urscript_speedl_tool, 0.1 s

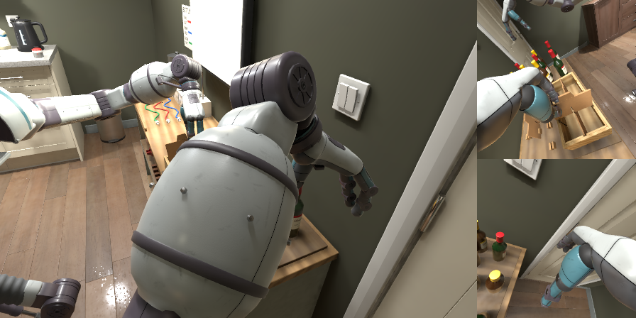R 158 329 363, 0 100 0, 99 0 17, 119, tips 21 -13 152, 30 130 154, 6 130 155. L -148 460 835, -3 100 -7, -45 5 89, 0, tips 21 -48 153, 31 -67 154, 6 -68 154. Base. Camera 1397, 2 54 84, 100 -4 0

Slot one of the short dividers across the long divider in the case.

speedl(in_tool([0.000, 0.000, 0.000, 0.00, 0.00, 0.00]), a=5) # right
rq_move(0) # right
set_thumb([0.000, 0.000, 0.000]) # right
set_index([0.000, 0.000, 0.000]) # right
set_middle([0.000, 0.000, 0.000]) # right
speedl(in_tool([-0.005, 0.000, 0.008, -0.02, 0.08, -0.03]), a=5) # left
rq_move(255) # left
set_thumb([0.000, 0.000, 0.000]) # left
set_index([0.000, 0.000, 0.000]) # left
set_middle([0.000, 0.000, 0.000]) # left
set_base([0.000, 0.000, 0.00])
